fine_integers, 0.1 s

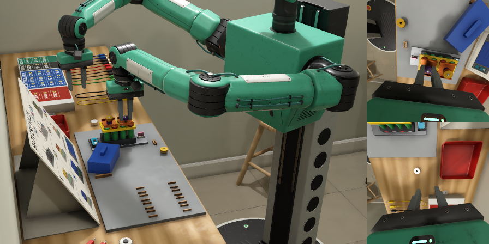R 547 -455 992, -1 1 -100, 99 -14 -1, 36. L 490 -233 954, 0 0 -100, 95 -31 0, 17. Camera 1294 1138 1767, -53 -71 -46, -81 59 3
54744,-45512,99172,-23608,-20512,-22,3627,48982,-23328,95435,-25386,-18459,4,1691

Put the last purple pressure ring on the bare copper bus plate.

54747,-45522,99166,-23608,-20510,-23,3627,48989,-23376,95084,-25394,-18465,0,1352
